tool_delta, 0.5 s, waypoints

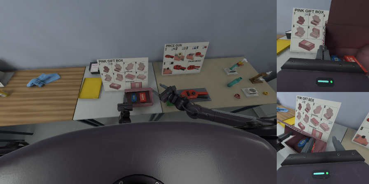R 141 589 351, -55 39 74, 77 -10 63, 64. L -106 678 327, -6 5 100, 100 2 6, 2. Base. Camera 797, 0 88 48, 100 0 0

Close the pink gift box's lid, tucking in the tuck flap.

R556505523536484484500 L499501500499499500498 B500500500
